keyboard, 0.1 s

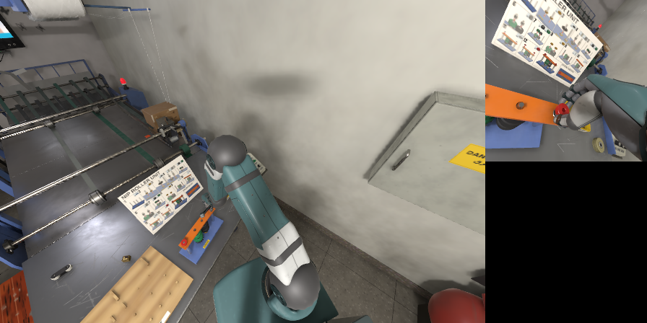R -187 814 479, 0 100 0, -60 0 80, 22, tips 16 28 125, 24 64 125, 6 65 126. Base. Camera 993, 0 69 72, 100 0 0

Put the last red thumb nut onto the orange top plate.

> f1 x15
